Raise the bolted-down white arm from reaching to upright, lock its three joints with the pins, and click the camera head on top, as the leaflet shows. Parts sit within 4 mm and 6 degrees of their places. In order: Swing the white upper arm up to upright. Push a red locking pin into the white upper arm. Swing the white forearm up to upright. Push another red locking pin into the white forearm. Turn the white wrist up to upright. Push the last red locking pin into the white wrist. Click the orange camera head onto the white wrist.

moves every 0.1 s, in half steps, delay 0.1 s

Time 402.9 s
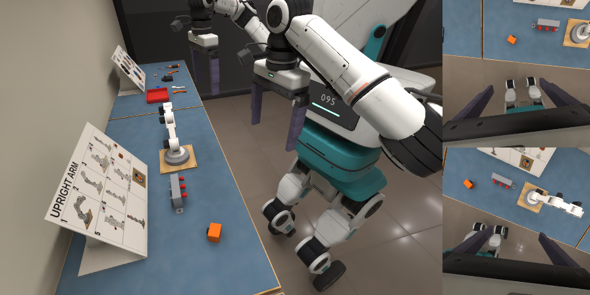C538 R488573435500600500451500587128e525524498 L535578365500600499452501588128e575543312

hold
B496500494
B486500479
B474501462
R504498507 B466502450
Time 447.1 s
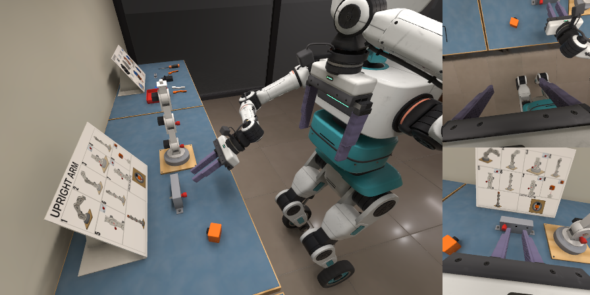C538 R474642385421557480475499597032e535611472 L564578356500600499472501596128e608533301

R490544464
R485520481
R488508492
hold
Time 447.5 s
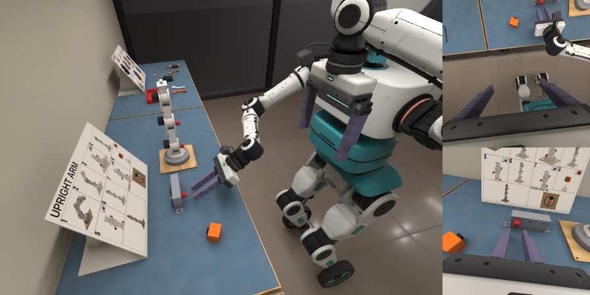C538 R472650378421557480475499597032e536613466 L564578356500600499472501596128e608533301

hold
hold
hold
R492500498
R485500496
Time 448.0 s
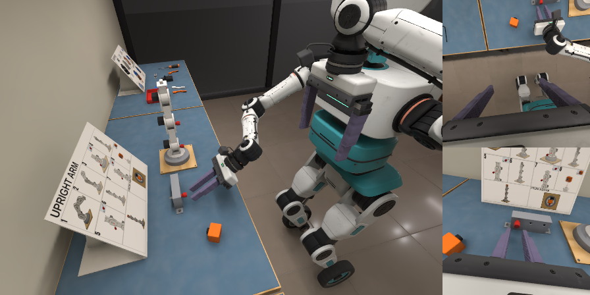C538 R472650378421558479474499597032e536612466 L564578356500600499472501596128e608533301

R477498491
R471496492
R475498493
R485500496
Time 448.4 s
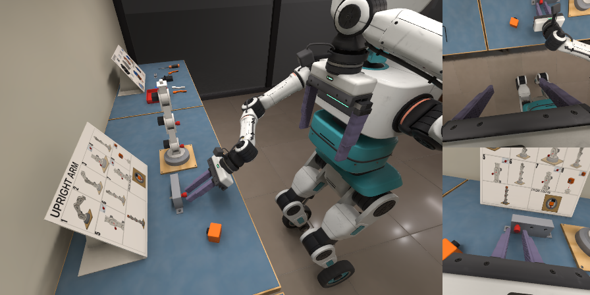C538 R466649376421558479474499597032e536611464 L564578356500600499472501596128e608533301

R494500498
hold
R500500500500500500468
hold
hold
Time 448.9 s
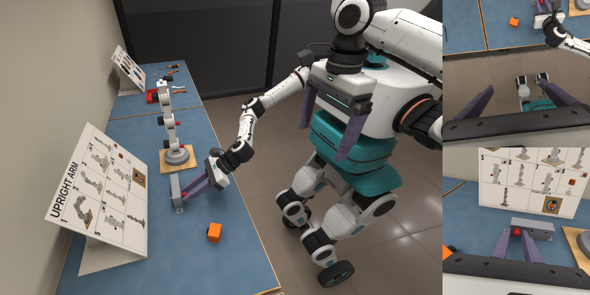C538 R465650376421558479474499597032e536611463 L564578356500600499472501596128e608533301

hold
hold
hold
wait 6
R512500501
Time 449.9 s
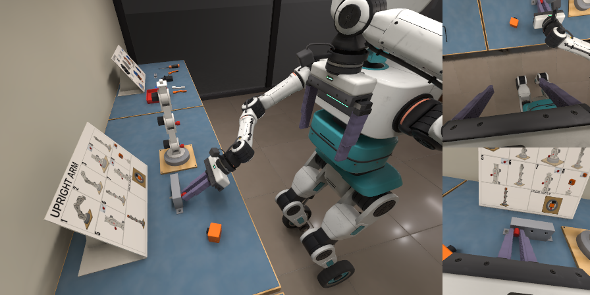C538 R465650376421558479474499597016e536611463 L563578356500600499472501596128e608533301

R524500505
R541500508
R554500514e502510521
R559494519e501508527
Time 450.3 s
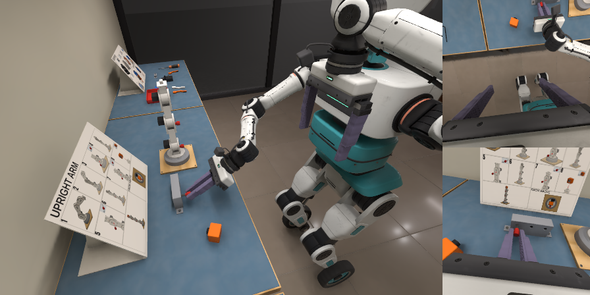C538 R470650377421558480475499597016e537613465 L563578356500600499472501596128e608533301

R554486528e501506532
R535470543
R515454556
R499442568
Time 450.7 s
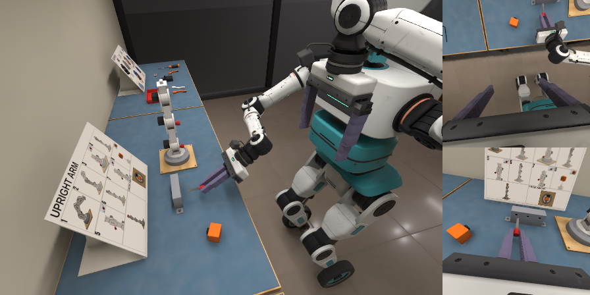C538 R481646383421557479474500597016e537614473 L564578356500600499472501596128e608533301

R489434576
R486430577e488464565
R487430573e490462564
R487432573e497464562
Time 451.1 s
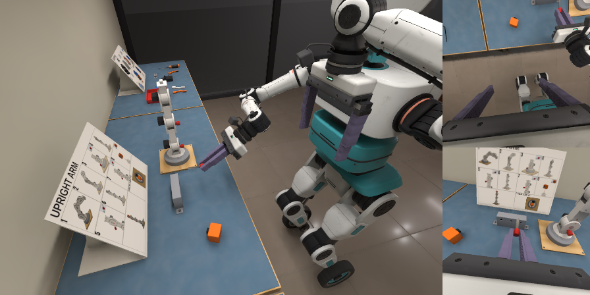C538 R480630401421557479474500597016e534606491 L564578356500600499472501596128e608533301

R487432573e501464563
R489430574e503462561
R490430572e506462558
R490432570e510460553
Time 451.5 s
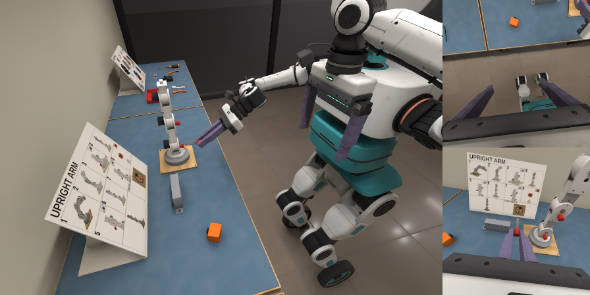C538 R478615417421558479474500597016e535598505 L563578356500600499472501596128e608533301

R491434568e514460554
R490432570
R490434572
R486438569
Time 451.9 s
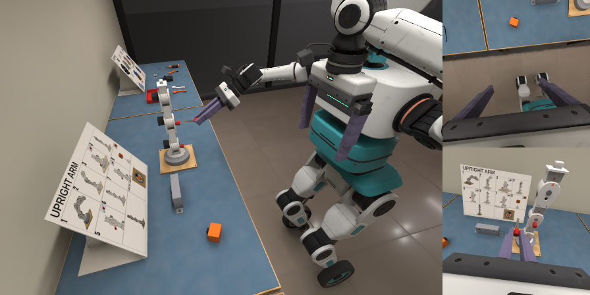C538 R476602431421558479474500597016e537591514 L564578356500600499472501596128e608533301

R482444562
R475456545
R470470525
R471484508
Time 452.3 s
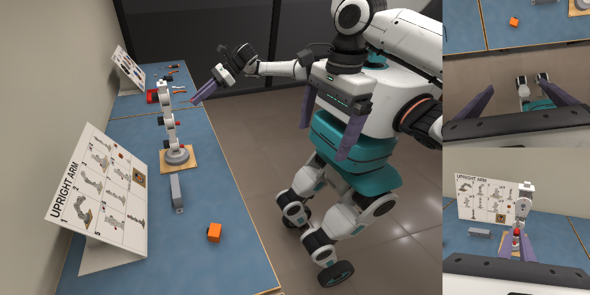C538 R472589444421558479474500597016e541585523 L564578356500600499472501596128e608533301

R478496498
R489500495
hold
hold
